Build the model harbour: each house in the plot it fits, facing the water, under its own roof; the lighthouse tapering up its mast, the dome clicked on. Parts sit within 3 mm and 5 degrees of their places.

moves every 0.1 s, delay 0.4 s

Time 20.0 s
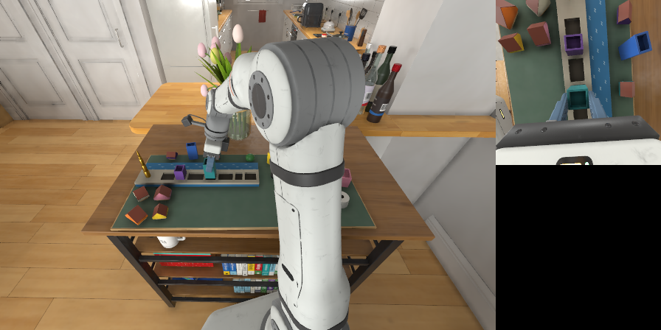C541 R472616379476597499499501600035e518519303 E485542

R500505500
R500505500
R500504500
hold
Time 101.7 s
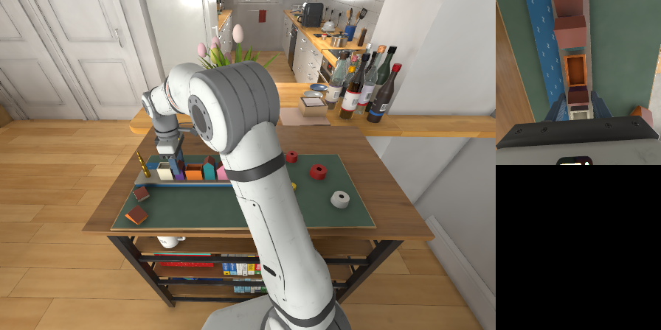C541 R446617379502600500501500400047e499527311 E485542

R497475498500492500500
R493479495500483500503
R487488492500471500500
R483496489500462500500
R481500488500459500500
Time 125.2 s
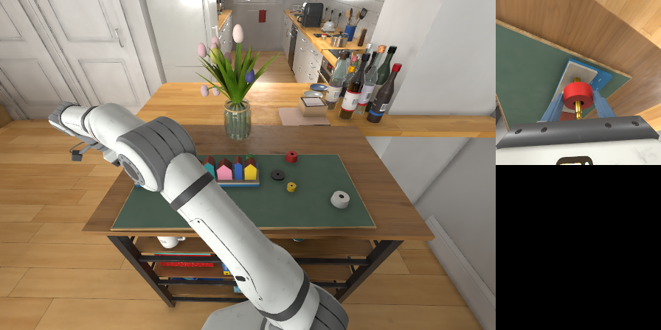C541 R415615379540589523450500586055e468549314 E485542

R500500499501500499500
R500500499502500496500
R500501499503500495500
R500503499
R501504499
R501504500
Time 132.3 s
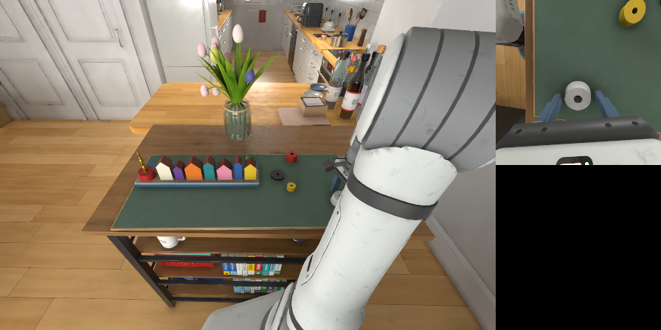C541 R578628355500600499473501596065e542515290 E485542

hold
R500500500500500500490
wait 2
R500492500
R498483500
R489476501
R478475503
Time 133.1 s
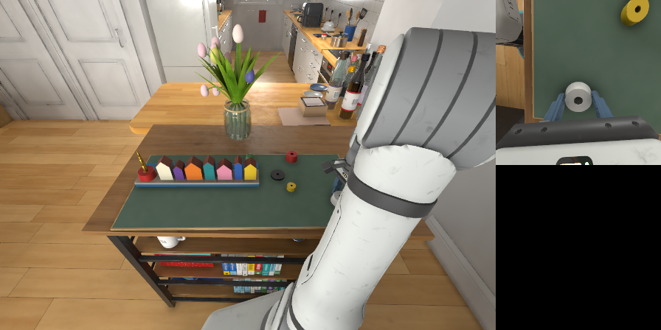C541 R578629355500600499473501596050e542515290 E485542

R464477506
R454480507
R449483507
R448484508
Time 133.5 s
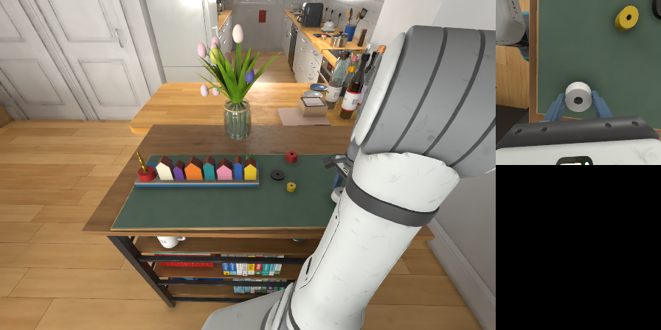C541 R576623355501600499473501596050e540514286 E485542

R448486508
R447487508
R447488508
R446488508
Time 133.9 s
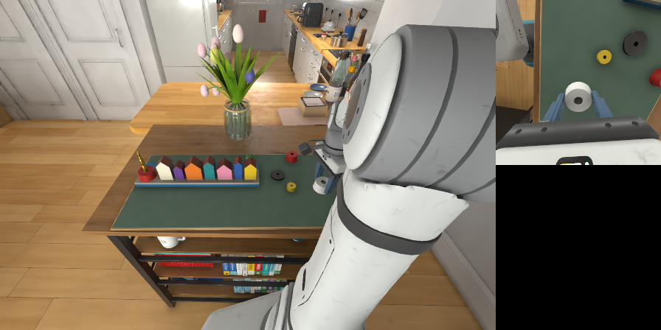C541 R559615358501600499473501596050e534513279 E485542

R446489508
R446489508
R447490509
R447490509
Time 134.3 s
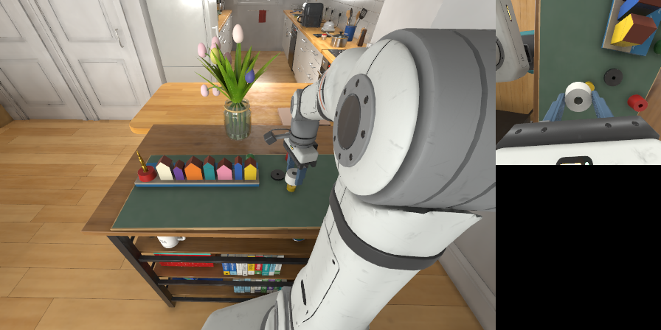C541 R537609361502600500473501596050e532512276 E485542

R446491509
R445491508
R446491508
R446492509
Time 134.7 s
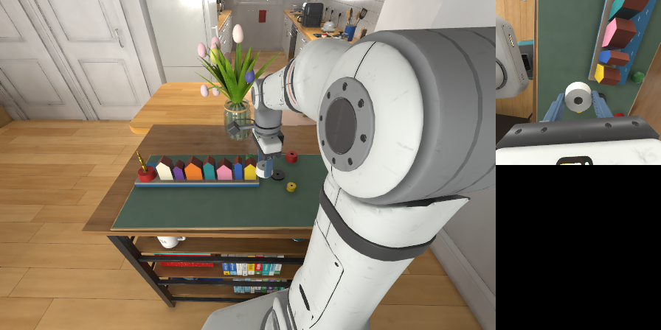C541 R514604364502600500473501596050e530513279 E485542

R446492509
R445493509
R445493508
R446493508
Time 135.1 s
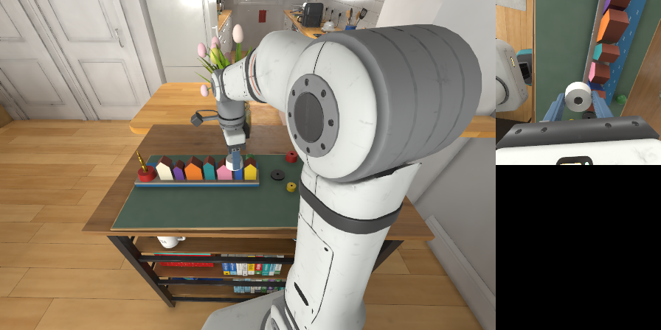C541 R494600367502600500473500596050e525514286 E485542

R446493509
R446494509
R446495508
R446495508
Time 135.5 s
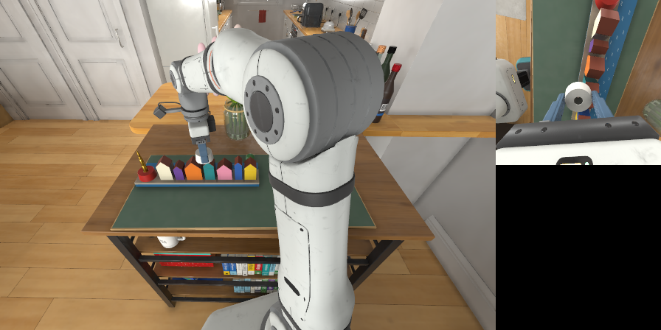C541 R468597371502600500473500596050e516517295 E485542

R446495508
R447497508
R453499507
R461501506
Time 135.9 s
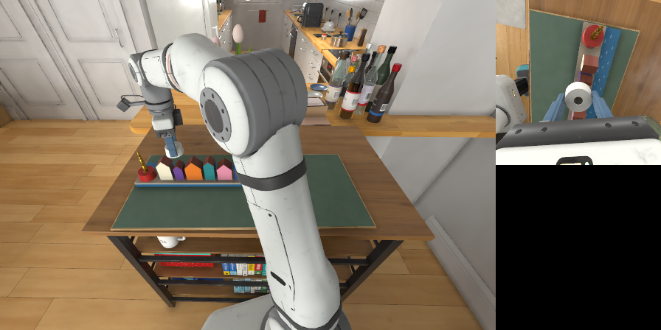C541 R445594375502600500473500596050e503522304 E485542

R475504504
R487506502
R496504500
hold
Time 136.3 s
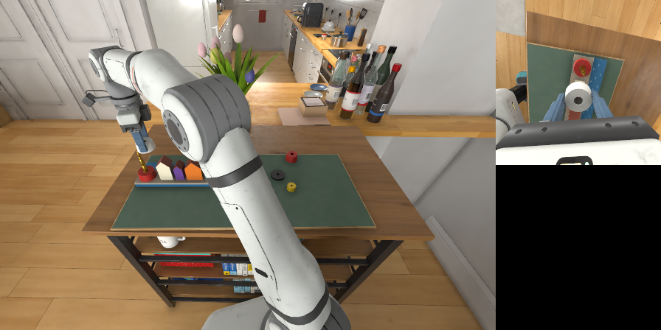C541 R423592378502600500474500596050e489533313 E485542

hold
hold
R500502501
R500507501
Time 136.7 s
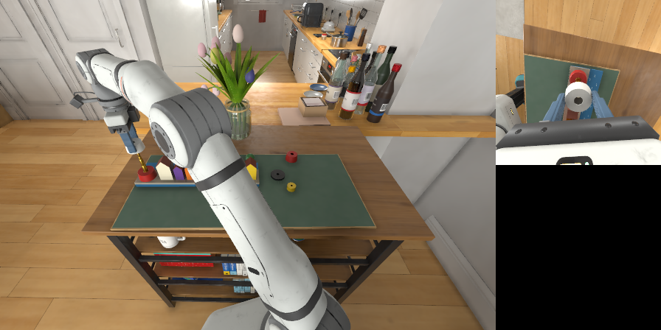C541 R416594379501600500474500596050e483537316 E485542

R501514500
R501520500
R500525500
R500527500
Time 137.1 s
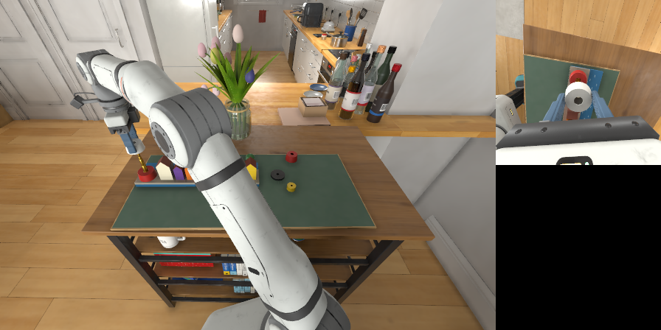C541 R415595379501600500474500596050e483537316 E485542

R500522500
R500513499
R500506499
hold
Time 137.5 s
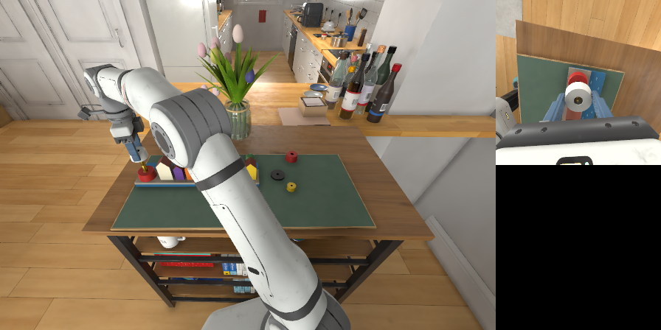C541 R416604379501600500474500596050e483538316 E485542

hold
hold
R500501500
R500503500
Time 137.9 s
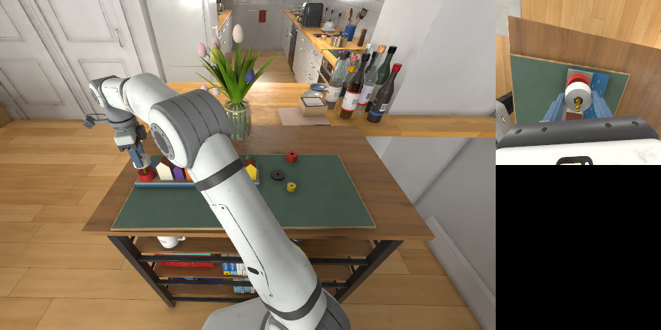C541 R416610379501600500473500596050e483538316 E485542

R501505500
R501505500
R500505500
R500505500
R500506500
R500505500
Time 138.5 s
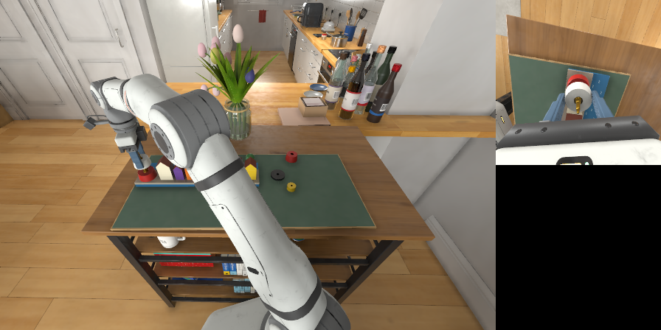C541 R416611379501600500473500596050e482538316 E485542

R500505500
R500505500
R500506500
R500506500
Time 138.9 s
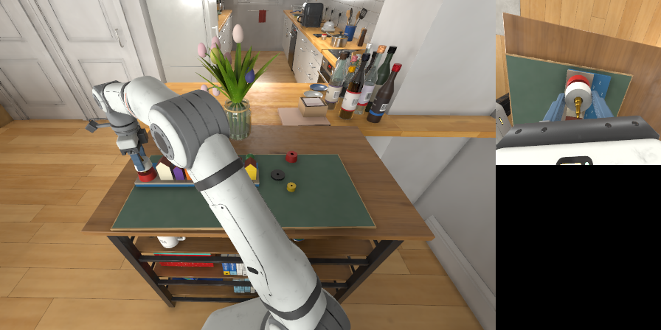C541 R416613379501600500473500596050e482538317 E485542

R500505500
R500504500
R500504500
hold
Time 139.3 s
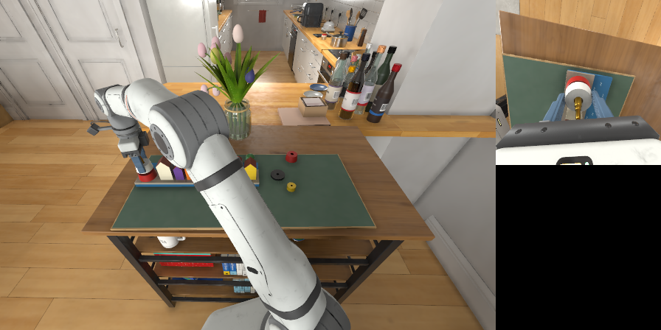C541 R416616379501600500473500596050e482539317 E485542

hold
R500501500500500500514
R500501500500500500512
hold
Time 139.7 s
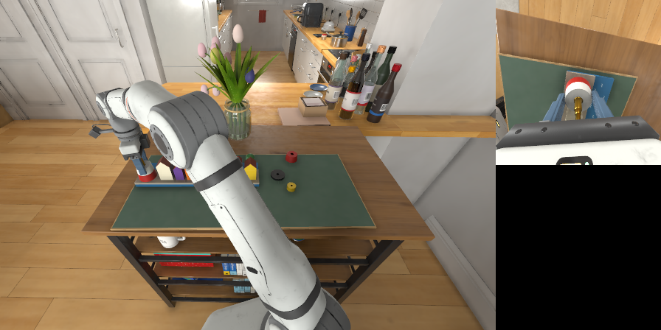C541 R416618379501600500473500596050e482539317 E485542

hold
hold
hold
R500494500
R500485500
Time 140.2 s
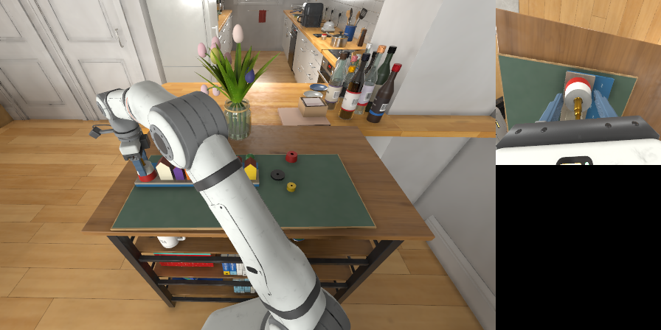C541 R416618379501600500473500596059e482539317 E485542

R505476501
R514469503
R528470506500500500497
R542477509500500500507
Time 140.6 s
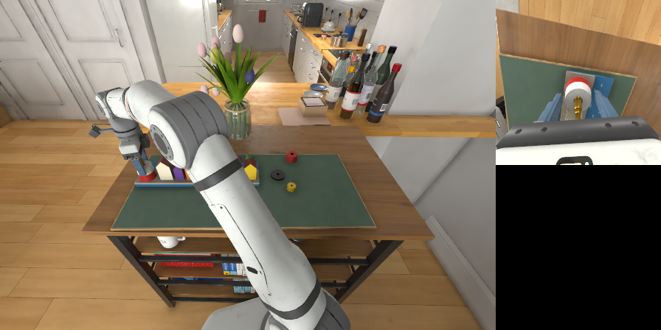C541 R416617379501600500473500596062e482539317 E485542

R552485511
R555490512
R555494512
R555497512
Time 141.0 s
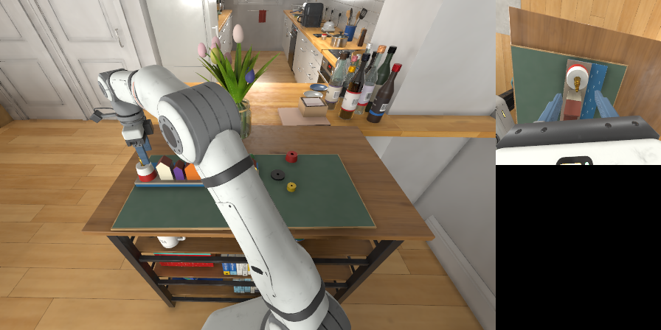C541 R422606381501600501473500596062e487535315 E485542

R556500512
R556501512
R555502512
R555503512
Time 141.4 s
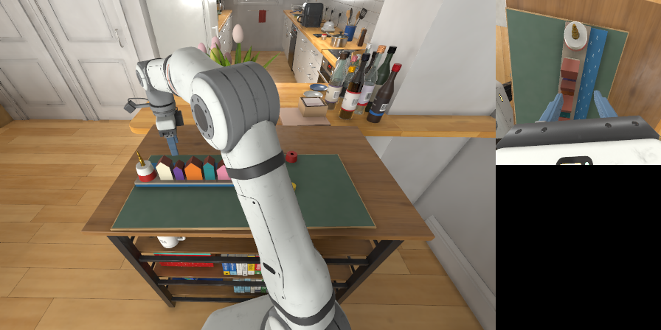C541 R447601386501600500473500596059e500527313 E485542

R556504512
R556505512
R555506512
R554507513
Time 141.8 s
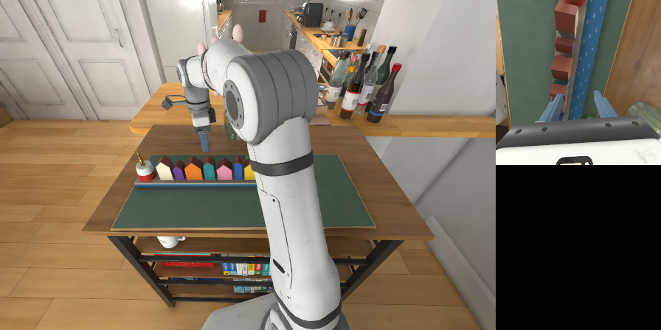C541 R471602391501600500473500596059e510523311 E485542

R555508512
R555510512
R554511512
R554512512
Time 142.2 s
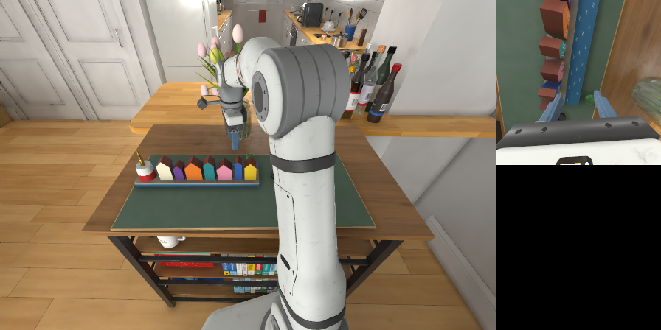C541 R494604397501600500473500596059e519522311 E485542

R554513512
R553515512
R550518511
R546522510
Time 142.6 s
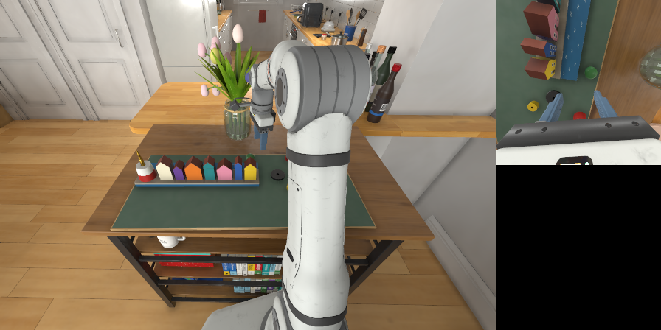C541 R517609402500600500473501596059e526522313 E485542

R536521508
R521518504
R508512502
hold
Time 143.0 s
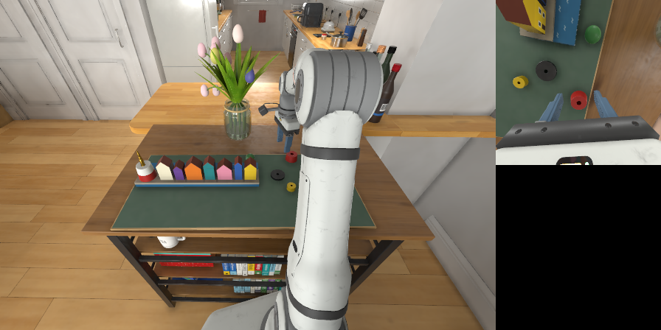C541 R539616407500600499473501596059e534525319 E485542

hold
hold
hold
R500500500
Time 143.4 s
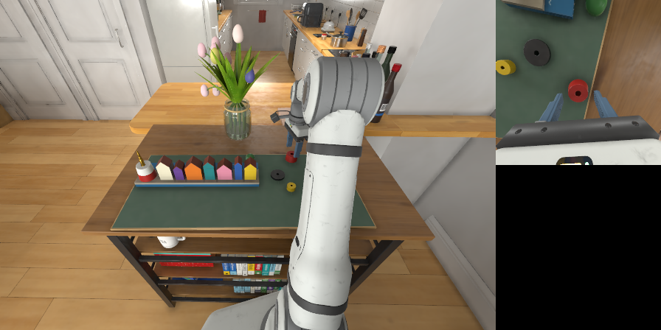C541 R547623409501600499473501596059e538528324 E485542

R500501500
R500508500
R500515500
R500517499
R500514499500500500477
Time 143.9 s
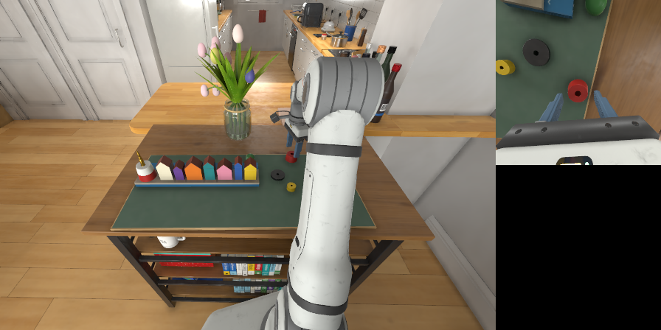C541 R547622409501600500473501596059e538528324 E485542

R500508500
R501503500
hold
R500500500
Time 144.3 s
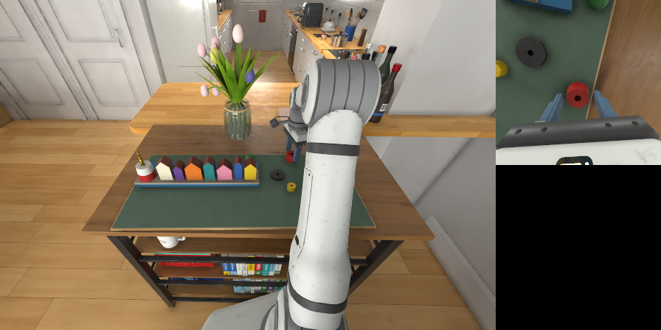C541 R547628409501600500473501596059e538529325 E485542

hold
hold
hold
hold
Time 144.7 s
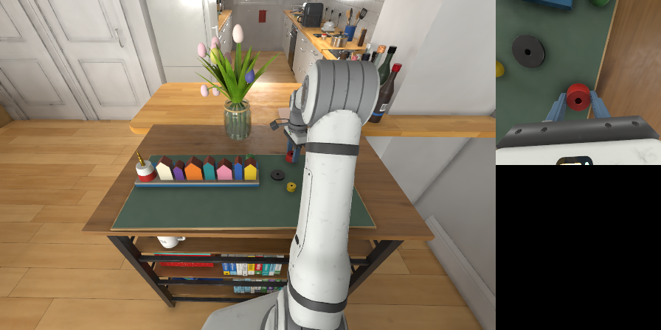C541 R547630409501600500473501596044e538529326 E485542

R500491500
R498482499
R488478497
R476479494
R462479492
R453480489
R448482488
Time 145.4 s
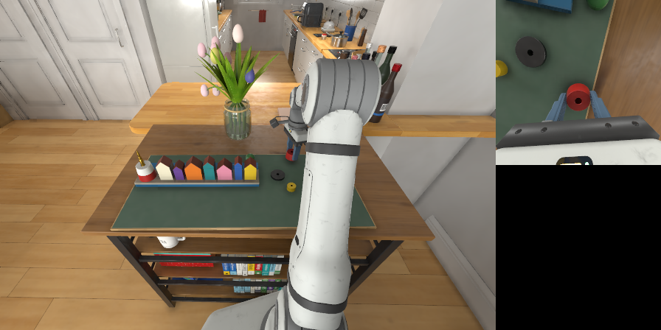C541 R547626409501600500473500596044e538529325 E485542

R447484488
R446485488
R446485488
R446485488
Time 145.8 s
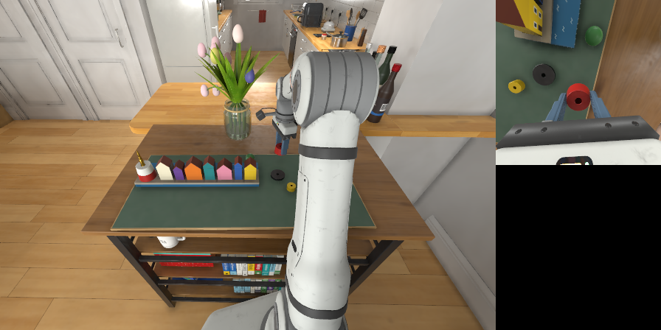C541 R533617405501600500473500596044e532525319 E485542

R447486488
R446486488
R446486488
R446487488
